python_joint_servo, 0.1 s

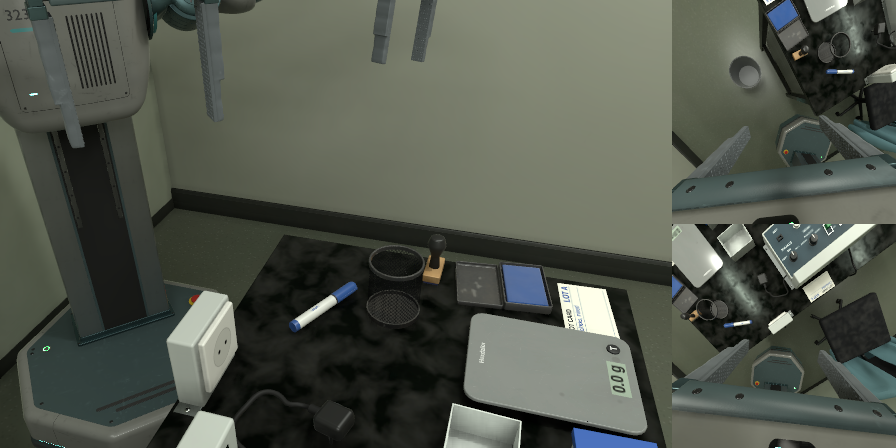R joints 105 5 -73 65 -83 112 -116, 649 24 368, 0 0 -100, 0 -100 0, 128. L joints 25 102 -4 114 -63 96 -131, 397 516 306, 8 -18 -98, 40 -90 20, 128. Torso joints 600. Camera 1210 -76 584, -73 42 -53, 49 87 1
right.servo_j([1.840, 0.082, -1.283, 1.140, -1.444, 1.958, -2.020])
right.gripper.move(0.128)
left.servo_j([0.438, 1.772, -0.067, 1.985, -1.108, 1.682, -2.295])
left.gripper.move(0.128)
torso.move(0.600)

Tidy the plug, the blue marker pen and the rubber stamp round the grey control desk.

right.servo_j([1.841, 0.082, -1.283, 1.139, -1.444, 1.959, -2.020])
left.servo_j([0.541, 1.705, -0.231, 1.931, -1.156, 1.647, -2.236])
